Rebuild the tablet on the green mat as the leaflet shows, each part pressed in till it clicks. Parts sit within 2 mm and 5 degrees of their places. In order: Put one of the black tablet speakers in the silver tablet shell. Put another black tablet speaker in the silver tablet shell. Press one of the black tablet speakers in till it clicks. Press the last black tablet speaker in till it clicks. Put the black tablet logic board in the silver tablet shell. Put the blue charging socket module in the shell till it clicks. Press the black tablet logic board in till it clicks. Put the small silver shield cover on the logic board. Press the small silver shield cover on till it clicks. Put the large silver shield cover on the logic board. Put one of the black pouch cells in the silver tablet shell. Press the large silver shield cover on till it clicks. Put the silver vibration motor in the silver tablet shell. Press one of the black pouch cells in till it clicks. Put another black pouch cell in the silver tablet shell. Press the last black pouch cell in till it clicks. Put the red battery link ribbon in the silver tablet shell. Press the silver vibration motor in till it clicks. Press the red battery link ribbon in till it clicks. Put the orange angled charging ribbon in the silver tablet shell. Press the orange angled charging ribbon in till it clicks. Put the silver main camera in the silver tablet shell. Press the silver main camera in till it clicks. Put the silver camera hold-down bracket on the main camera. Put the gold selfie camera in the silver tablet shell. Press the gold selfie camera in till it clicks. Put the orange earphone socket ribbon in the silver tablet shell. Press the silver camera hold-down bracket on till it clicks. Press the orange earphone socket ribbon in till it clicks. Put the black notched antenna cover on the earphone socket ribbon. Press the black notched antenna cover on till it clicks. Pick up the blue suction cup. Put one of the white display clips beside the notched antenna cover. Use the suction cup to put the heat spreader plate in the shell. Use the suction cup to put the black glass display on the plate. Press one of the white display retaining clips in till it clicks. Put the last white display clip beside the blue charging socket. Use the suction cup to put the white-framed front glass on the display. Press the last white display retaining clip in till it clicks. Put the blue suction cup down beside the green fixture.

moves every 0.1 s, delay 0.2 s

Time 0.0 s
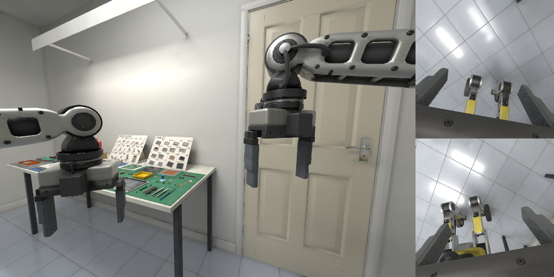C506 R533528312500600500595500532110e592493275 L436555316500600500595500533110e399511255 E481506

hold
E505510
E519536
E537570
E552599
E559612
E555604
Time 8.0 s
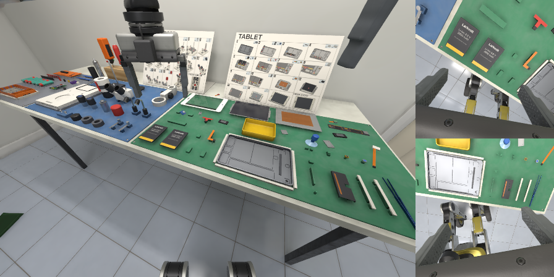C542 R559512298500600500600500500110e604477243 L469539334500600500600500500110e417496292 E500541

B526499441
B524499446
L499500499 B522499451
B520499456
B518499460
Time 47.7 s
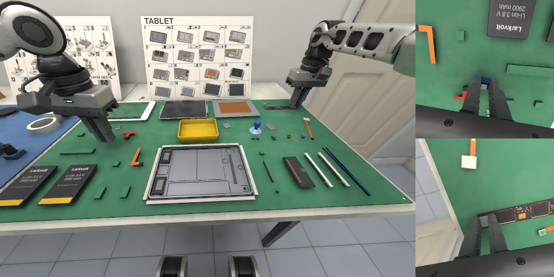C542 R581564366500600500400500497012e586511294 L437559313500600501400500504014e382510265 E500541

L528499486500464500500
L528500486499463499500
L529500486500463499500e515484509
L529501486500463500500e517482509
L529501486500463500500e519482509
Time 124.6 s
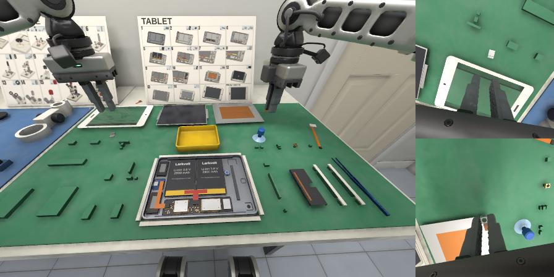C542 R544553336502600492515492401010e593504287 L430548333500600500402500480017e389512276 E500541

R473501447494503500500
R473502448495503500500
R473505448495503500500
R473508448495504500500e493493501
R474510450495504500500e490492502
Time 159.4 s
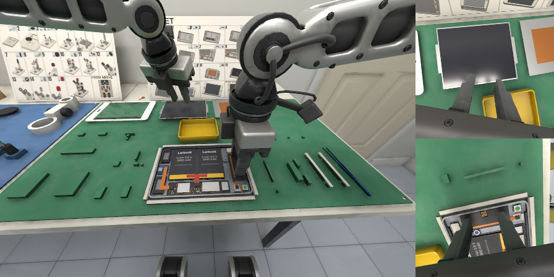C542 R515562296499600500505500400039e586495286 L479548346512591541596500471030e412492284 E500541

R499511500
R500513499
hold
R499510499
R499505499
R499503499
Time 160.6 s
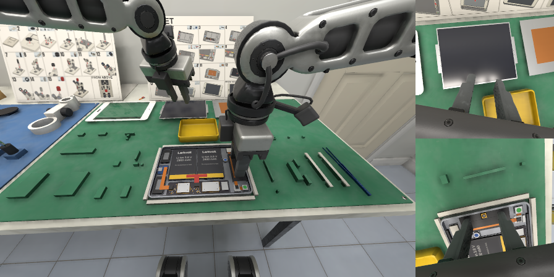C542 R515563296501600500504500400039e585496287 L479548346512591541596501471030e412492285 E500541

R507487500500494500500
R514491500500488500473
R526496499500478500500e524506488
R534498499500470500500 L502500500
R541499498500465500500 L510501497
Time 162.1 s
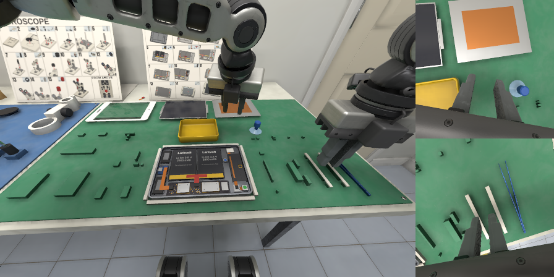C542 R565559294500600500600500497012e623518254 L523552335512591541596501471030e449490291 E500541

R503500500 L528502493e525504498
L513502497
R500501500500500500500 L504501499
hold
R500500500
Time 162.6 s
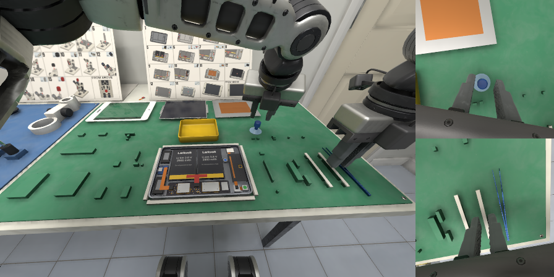C542 R568559294501600500600499505012e624519252 L536553331512591541596501471030e461492290 E500541

hold
hold
R500504500 L500507501
R499508500 L499514502500500499500
R499509500 L499518502
R500507500 L499515501
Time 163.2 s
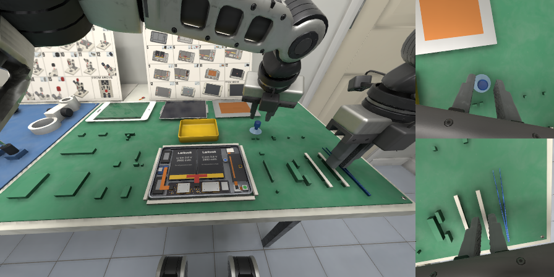C542 R568561294500600500600500505012e624520252 L536556332512591541596500470030e460493291 E500541

L500512500
L501508499
hold
L500501500
hold
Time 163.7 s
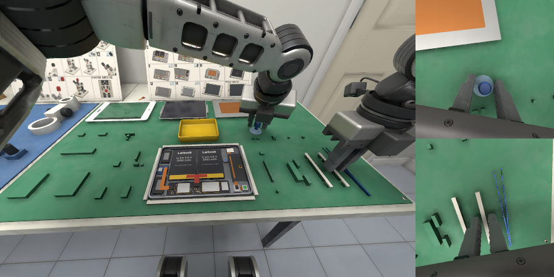C542 R568563294501600500600499505012e625521252 L536561332513590541596500471030e461495292 E500541

hold
L500500500500500500470
hold
hold
hold
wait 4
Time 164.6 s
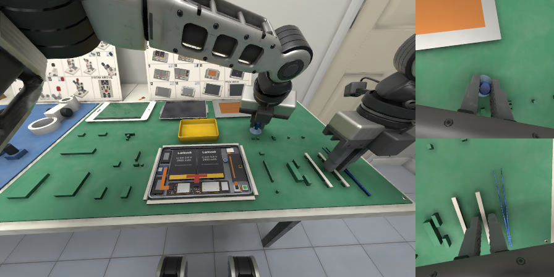C542 R568563294501600500600500505012e625521252 L536561332513590541596500471015e461495292 E500541

R500501500500501501500
R500501501501501501500
R500501501501501500494
R500500500500500500500
hold
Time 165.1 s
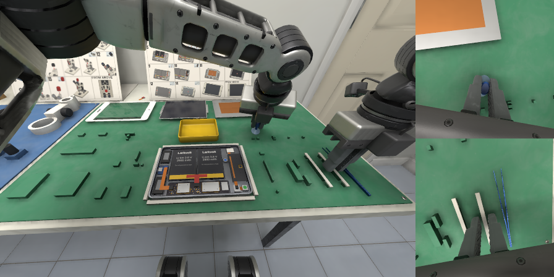C542 R568563295500600501600500504004e625521252 L536561332513590541596500471011e461495292 E500541

hold
hold
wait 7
L500492500
L499485502
L496484510500501500500
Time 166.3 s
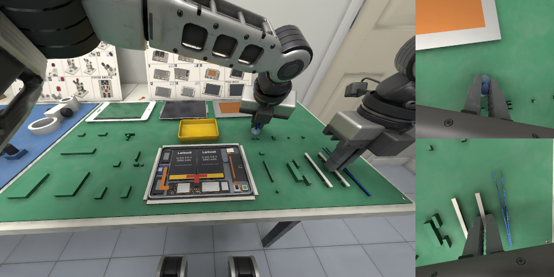C542 R568563295500600500600500504005e625521252 L536560332513590541596500470011e460495292 E500541

L493488520500503500500e494501501
L488493534500505500500e491508506
L483496547500507500500e490515510
L479500554500508500500
L480502553501508500500
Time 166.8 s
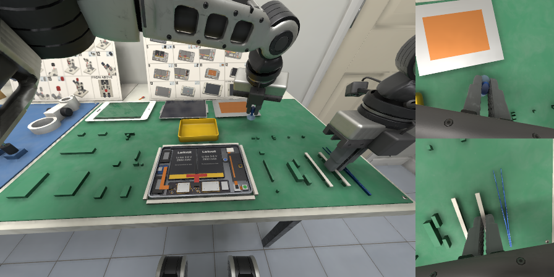C542 R568563295500600500600500504005e625521252 L531554346516591539593500464011e457498294 E500541

L484503542501507500500
L489504529
L495503515501502500500
hold
hold
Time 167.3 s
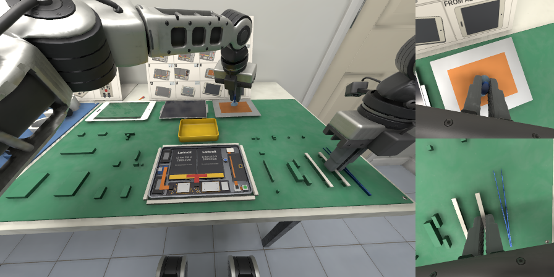C542 R568563295500600500600500504005e625521252 L523556365520590538589500455011e457507298 E500541

hold
L502502499
L504504498499500501500
L504506498
L502507499
L500507500
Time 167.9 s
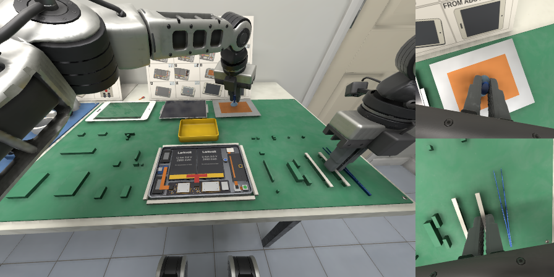C542 R568563295500600500600500504005e625521252 L524557365519591538589500455011e458508298 E500541

L500506500
L500504500
hold
hold
L500494500
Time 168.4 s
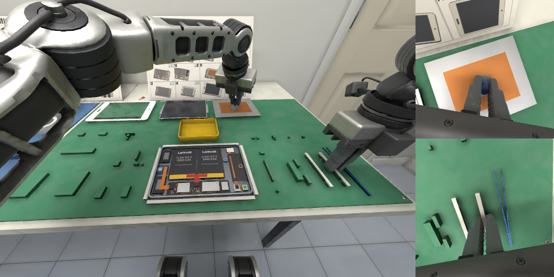C542 R568563295500600500600500504005e625521252 L525559365519591538589500455011e458509299 E500541

L500485498e502491496
L498482492e494485495
L493488484
L488493473
L485494463
L482496455500501500500e463476490
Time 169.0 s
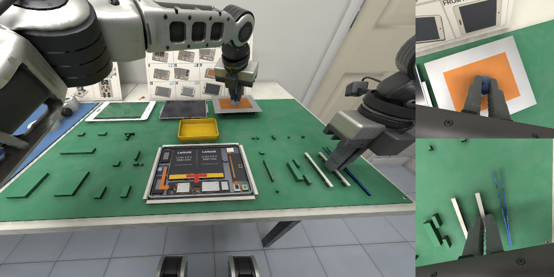C542 R568563295500600500600500504005e625521252 L523553360519591538589501455011e451502297 E500541

L479498451e464476487
L478499450499501500500e466479486
L478500450e469482485
L479500450e472484484
L479501450e474486483
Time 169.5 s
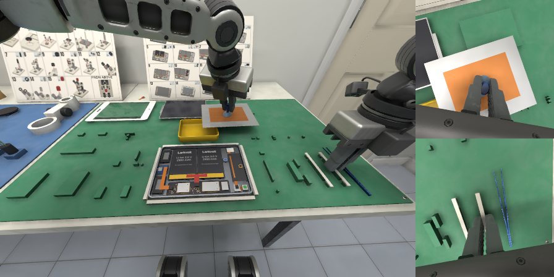C542 R568563295499600500600501504005e625521252 L512552335520590538589500453011e433490290 E500541

L479501450e476487482
L479500450499501501500e477488482
L480500452e479489482
L481502456e482491484
L486509467e489495490
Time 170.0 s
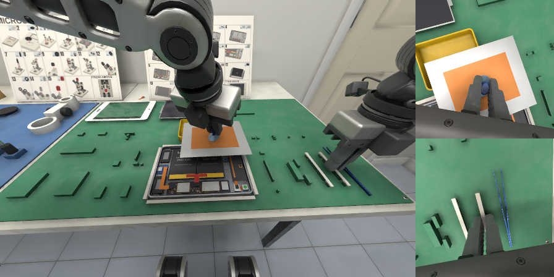C542 R568563295500600500600500504005e625521252 L501552309520591537588500453011e420483281 E500541

L491514479e496498497
L496511491
L499504497
hold
hold
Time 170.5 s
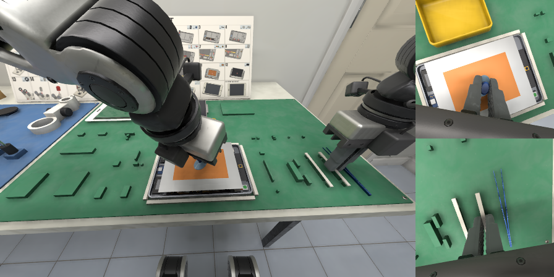C542 R568563295500600500600500504005e625521252 L496556296519591537588500453011e417482278 E500541

L501503500
L501506501
L501507501
L500506500
hold
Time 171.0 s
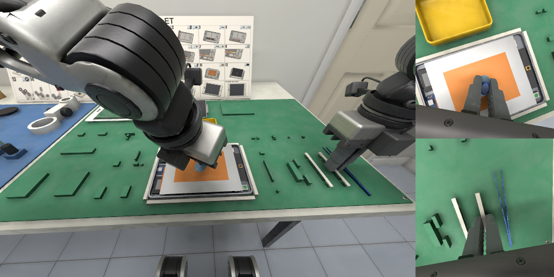C542 R568563295500600500600500504005e625521252 L496558297519591537588500453011e418482279 E500541

hold
L499501500497501495500
L498501501494501489500
L498501501493500486500
L498502501493500487500
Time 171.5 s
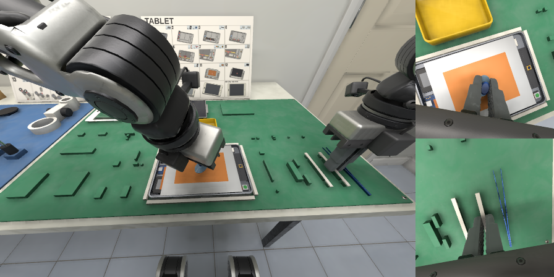C542 R568563295500600500600500504005e625521252 L496559297526590534587493452011e413486280 E500541

L498502501494500491500
L499504501496500494500
L500507500
L500511500
hold
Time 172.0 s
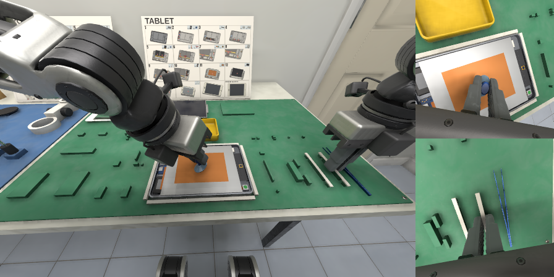C542 R568563295500600500600500504005e625521252 L495559297539588527585477453011e404493279 E500541

L500508500
L500500500e501497499
L500492500e500495496
L500490500e499496496
Le499498498
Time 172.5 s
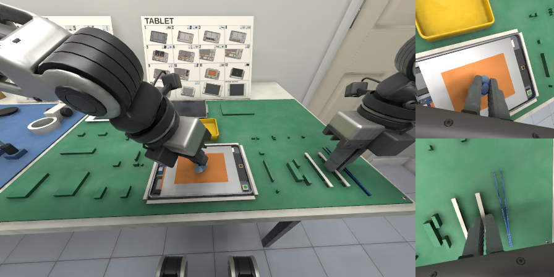C542 R568563295500600500600500504005e625521252 L495558297539588527585476453011e404492278 E500541

hold
hold
L500493500
L500486501
L498487509501498501500
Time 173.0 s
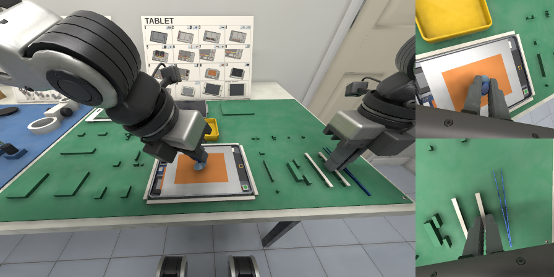C542 R568563295500600500600500504005e625521252 L495556297539588527585477453011e404491278 E500541

L495494520501496502500
L491497534501492503500
L488497544502489504500e505499503
L486497551503488505500e509497505
L486498554503487505500e512498508
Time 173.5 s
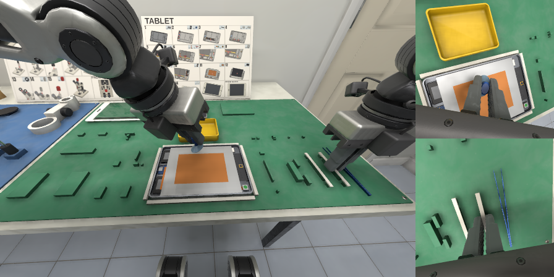C542 R568563295500600500600500504005e625521252 L492551310532589532591481462011e404491278 E500541

L485501555502486505500e515500511
L484502555502486506500e517502513
L484502555502486506500e520503514
L485503555501487506500e523504515
L486506553501487505500e524507516
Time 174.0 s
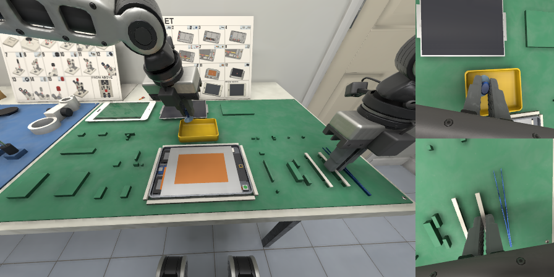C542 R568563295500600500600500504005e625521252 L484552339514590541599491485011e413492284 E500541

L487509548501488505500e524509516
L489509537501491504500e520509514
L493506525501494503500
L496503512
L499501504500499500500
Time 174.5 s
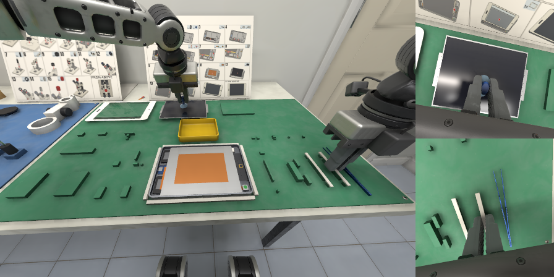C542 R568563295500600500600500504005e625521252 L478555361499591542600499503011e423496291 E500541

hold
hold
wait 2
L502505499
L503510498500499501500
L502511499
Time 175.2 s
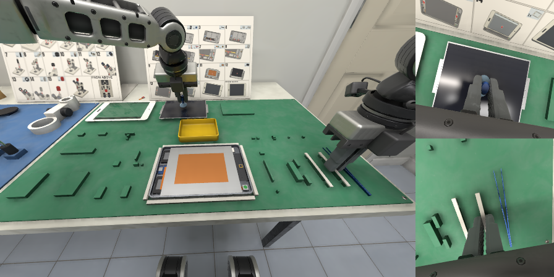C542 R568563295500600500600500504005e625521252 L477555362499591543600499504011e424496292 E500541

L501508500
L500505500
hold
hold
L500494500500500500500
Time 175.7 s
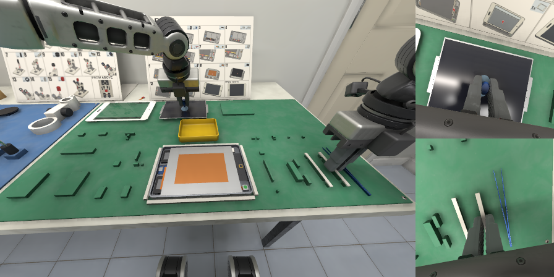C542 R568563295500600500600500504005e625521252 L478559362498590543600500505011e425497293 E500541

L501485499
L502480493
L505484483e498486491
L508491469e496483488
L511497457e495483487
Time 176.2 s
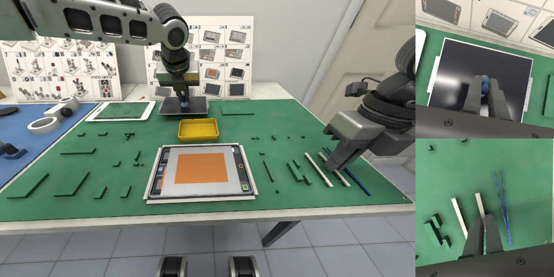C542 R568563295500600500600500504005e625521252 L479553358498590543600500505011e424494290 E500541

L513500449e495483486
L514500445
L515500443
L515500443
L515500444e509482486
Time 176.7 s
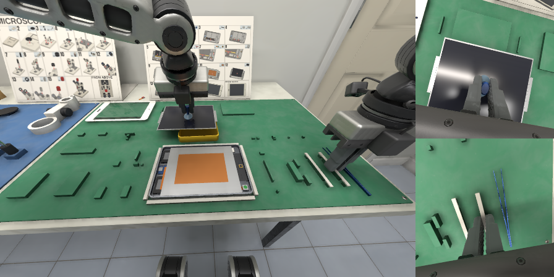C542 R568563295500600500600500504005e625521252 L486552332498590543600500505011e422485283 E500541

L515500444
L515500445500499500500
L514501449
L511506462
L507510476499500500500e513494497
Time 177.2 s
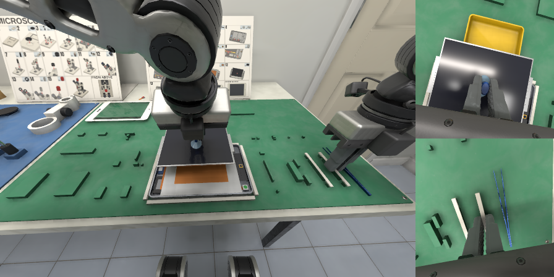C542 R568563295500600500600500504005e625521252 L494552303497590544600500506011e428476276 E500541

L503510489e509497499
L501507496
hold
L500501500
hold
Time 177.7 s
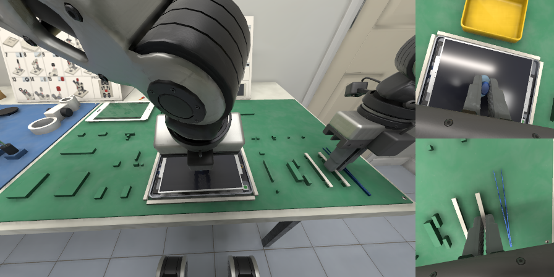C542 R568563295500600500600500504005e625521252 L495556297497590543600500506011e432475276 E500541

hold
L500503500
L500506501
L500507501
L500505500
L500503500
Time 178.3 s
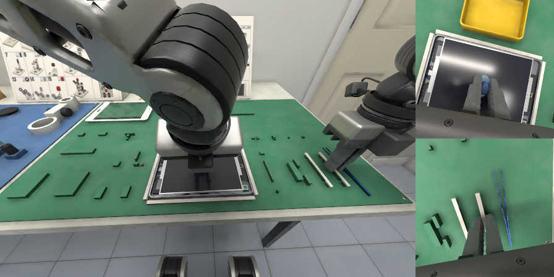C542 R568563295500600500600500504005e625521252 L495558297497590543600500506011e433475277 E500541

hold
hold
L499502500500500493500
L498502500501500486500
L497501500501500483500
L497502500500500483500
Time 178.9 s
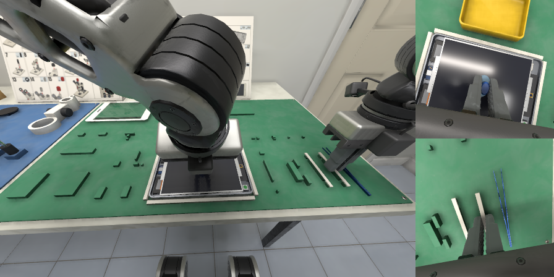C542 R568563295500600500600500504005e625521252 L495558297503590544600494506011e428476277 E500541

L498503500500500487500
L499503500500500492500
L500507500
L500511500
L500511500
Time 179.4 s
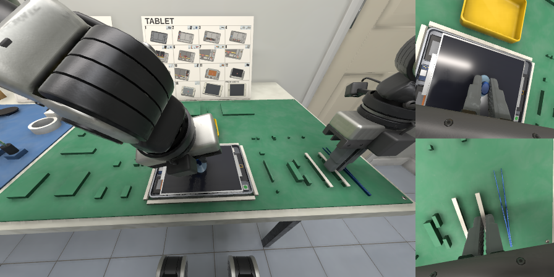C542 R568563295500600500600500504005e625521252 L494558297522587545596473506011e417480276 E500541

L499509500499500500500
L499500500e499499497
L499492500e496496493
L499491500
L500494500
